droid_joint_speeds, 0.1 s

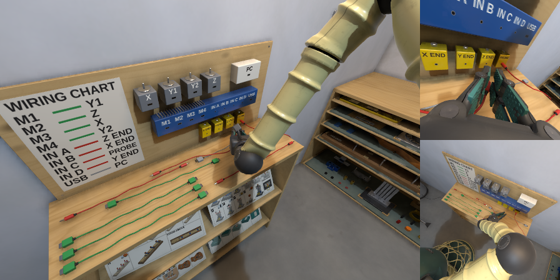R joints 129 24 15 128 27 82 154, 735 -341 902, 81 -50 -30, -52 -85 1, 11. Torso joints 580. Camera 278 96 1387, 64 -42 -64, -55 -84 1

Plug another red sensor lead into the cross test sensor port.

[0.03, 0.27, 0.02, 0.14, -0.64, -0.18, -0.28, 1.00, -0.010]
